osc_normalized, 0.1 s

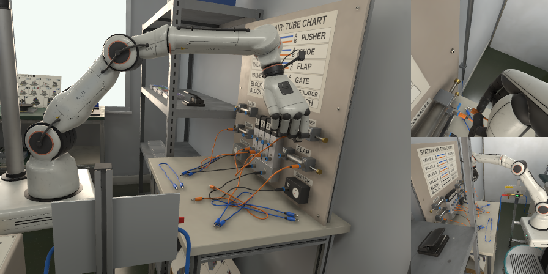R 702 -370 1118, 31 23 -92, -15 -95 -29, 0, tips 26 52 154, 26 78 157, 9 64 89, -14 61 79, -32 59 72. Base. Camera 74 -988 1311, 46 85 -24, 88 -46 8

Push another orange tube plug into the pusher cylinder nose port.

[0.000, 0.000, 0.000, 0.000, 0.000, 0.000, 1.00, 0.000, 0.000, 0.000, 0.000, 0.000, 0.000, 0.000, 0.000, 0.000, 0.000, 0.000, 0.000, 0.000, 0.000, 0.000, 0.000, 0.000, 0.000]
